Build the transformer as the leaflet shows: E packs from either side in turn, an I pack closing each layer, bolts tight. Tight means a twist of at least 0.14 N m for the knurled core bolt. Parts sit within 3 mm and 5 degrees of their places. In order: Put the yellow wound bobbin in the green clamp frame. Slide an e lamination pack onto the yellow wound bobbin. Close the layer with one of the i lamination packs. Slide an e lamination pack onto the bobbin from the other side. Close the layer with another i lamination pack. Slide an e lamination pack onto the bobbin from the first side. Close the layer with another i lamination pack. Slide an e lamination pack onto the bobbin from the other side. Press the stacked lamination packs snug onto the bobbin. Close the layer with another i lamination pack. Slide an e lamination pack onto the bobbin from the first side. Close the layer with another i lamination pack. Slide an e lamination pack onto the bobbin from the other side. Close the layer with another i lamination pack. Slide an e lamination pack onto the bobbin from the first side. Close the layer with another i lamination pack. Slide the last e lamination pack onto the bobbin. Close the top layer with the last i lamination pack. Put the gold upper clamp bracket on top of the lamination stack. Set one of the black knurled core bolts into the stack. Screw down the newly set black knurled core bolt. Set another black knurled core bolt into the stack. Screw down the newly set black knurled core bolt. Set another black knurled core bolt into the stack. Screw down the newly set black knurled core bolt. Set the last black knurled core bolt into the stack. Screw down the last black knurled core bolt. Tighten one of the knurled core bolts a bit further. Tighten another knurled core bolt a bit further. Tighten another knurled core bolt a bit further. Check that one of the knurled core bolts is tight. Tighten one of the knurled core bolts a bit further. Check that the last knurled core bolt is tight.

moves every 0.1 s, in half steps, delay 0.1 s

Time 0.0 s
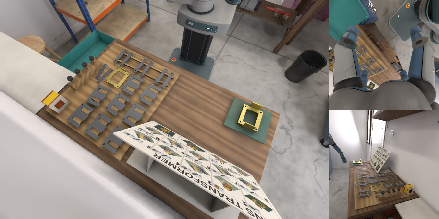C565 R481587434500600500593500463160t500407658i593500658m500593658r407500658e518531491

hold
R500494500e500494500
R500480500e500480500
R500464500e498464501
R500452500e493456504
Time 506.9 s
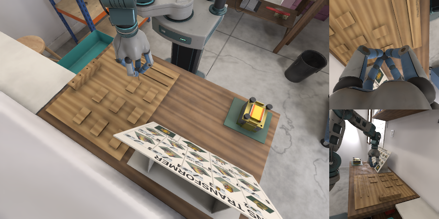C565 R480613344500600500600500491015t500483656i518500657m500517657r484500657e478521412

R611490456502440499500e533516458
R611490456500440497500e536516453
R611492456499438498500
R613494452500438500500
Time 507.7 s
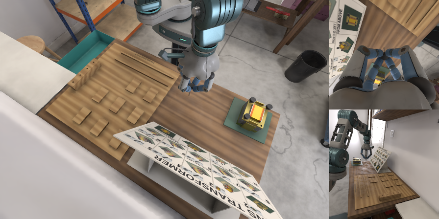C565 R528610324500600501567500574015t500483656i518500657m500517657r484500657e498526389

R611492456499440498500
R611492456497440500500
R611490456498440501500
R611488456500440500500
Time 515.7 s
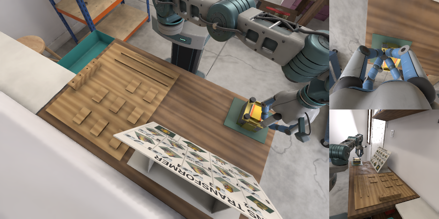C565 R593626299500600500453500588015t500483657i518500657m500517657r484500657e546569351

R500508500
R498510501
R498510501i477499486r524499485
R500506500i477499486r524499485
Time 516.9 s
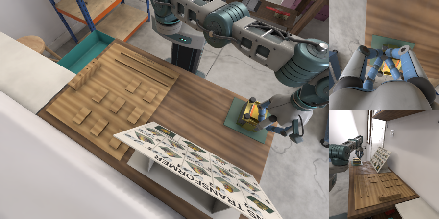C565 R593630299501600499453502588015t500483657i518500656m500517657r484500657e545575351

Ri478499487m499478488r525499485
Ri478499487m499478488r525499485
Ri478498487m499478488r525499485
R500510500i478498487m499478488r525498485
R502502499500500500500i478498487m499478488r525498485
Ri478498487m499478488r525498485
R499502498i478498487m499478488r525498485
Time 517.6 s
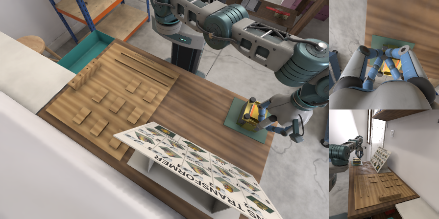C565 R593630299501600498453502588015t500483657i518500656m500517657r484500657e545576351

Ri478498487m499478488r525498485
Ri478498487m499478488r525498485
Rt500511494i481499489m499481489r521499487
Rt500505498i492499496m500492496r509499495
Rt500499500i501500500m500501500r499500500
Rt500497500i503500500m500503500r497500500
Rt500497500i503500500m500503500r497500500
hold
Ri500500499
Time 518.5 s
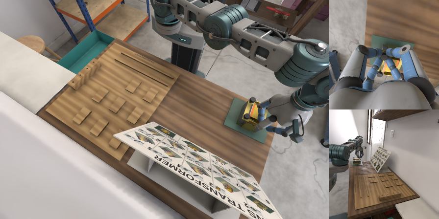C565 R593630299501600498453502588021t500480657i520500657m500520657r480500657e545576351

R500494500i499500500
R501486502501500502500t500499500i500500501m500501500r498500500
R501482502503500500500i501500501
R501480502503500500500t500499500
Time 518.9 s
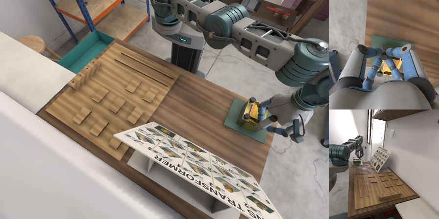C565 R593629299500600499453501588023t500479657i521500657m500521657r479500657e546574351

R500486500i501500500
hold
hold
hold
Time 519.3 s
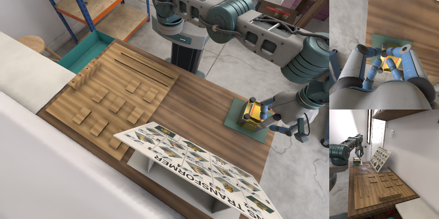C565 R594626299500600500453500588025t500478657i522500657m500522657r478500657e546570351

Rt500504500i496500500m500496500r505500500
hold
Rt500504500i496500500m500496500r505500500
Rt500504500i496500500m500496500r504500500
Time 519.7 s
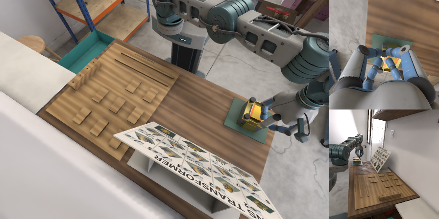C565 R594626299500600500453500588018t500481657i519500657m500519657r481500658e546570351

Rt500505498i493500497m500492497r508500496
Rt500502500i498500500m500498500r502500500
Rt500505498i491500496m500491496r509500496
Rt500499502i501500502m500501502r498500502
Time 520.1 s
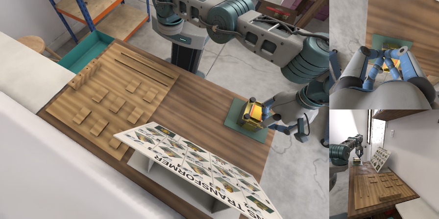C565 R594626299500600500453500588009t500486656i514500656m500514656r487500656e546570351

Rt500504498i494500497m500493497r506500497
Rt500498501i503500502m500503502r497500502
R500502500500518500500
R500512500500564500500
R500518500500602500500
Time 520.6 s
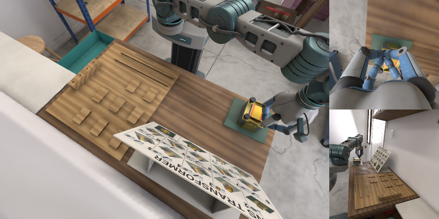C565 R594627299500600500458500591009t500486657i514500657m500514657r487500657e546570351

R500512500500614500500r499500500
R501512502501616502500
R501512502501618502500i502500501r499500500e510460510
R501512502500618500500e505456506
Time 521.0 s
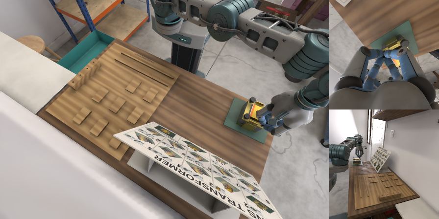C565 R593628298500600500536500593010t500485657i514500657m500514657r486500657e547570354

R501512502500618500500i502500502m500502501e501474504
R500510500500618500500i503500502e503496500
R501510502501618502500e504496502
R501512502500618500500e504498499
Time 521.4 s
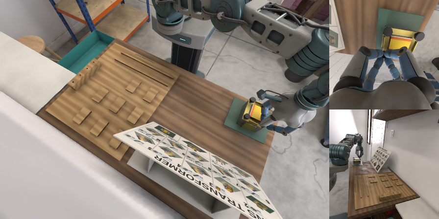C565 R593628298500600499595500531010t500485657i514500657m500514657r485500657e548563355

R501512502500618500500m500502501
R501512502502618499500i504500502
R502510499502618499500m500503501
R502510499501616502500
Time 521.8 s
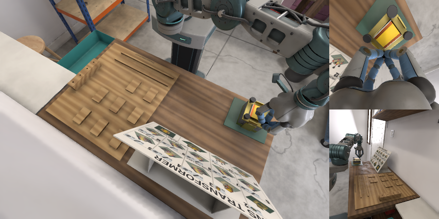C565 R593628299500600499584499446010t500485657i514500657m500514657r485500657e548562355

R503510500501616502500
R503510500500618500500t500501501i504500503e501502502
R500510500500618500500i503500502e498502501
R500510500500618500500m500500501e500500500
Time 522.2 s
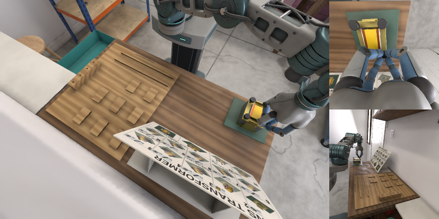C565 R593628299500600500502500400013t500485658i518500659m500517658r484500657e548561355

R502510499500618500500i499500500r501500500e500498500
R502510499500618500500i499500499m500498500e500502500
R502510499500618500500i498500498
R502510499500618500500t500501499i497500498m500498499
